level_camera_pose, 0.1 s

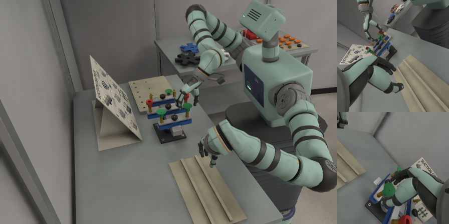R 59 581 850, -5 100 -2, -93 -6 -37, 52, tips 12 7 105, 18 72 105, 3 71 106. L 110 611 584, -1 100 0, 31 0 -95, 36, tips 13 -15 104, 18 -64 105, 3 -63 105. Base. Camera 750, -2 58 81, 100 3 0
R515645462495600498407494463052t500500500i500500500m500500500 L528653396499600500531500405036t500500500i500500500m500500500 B500500500

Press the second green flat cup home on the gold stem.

R515644463498600499407497463052
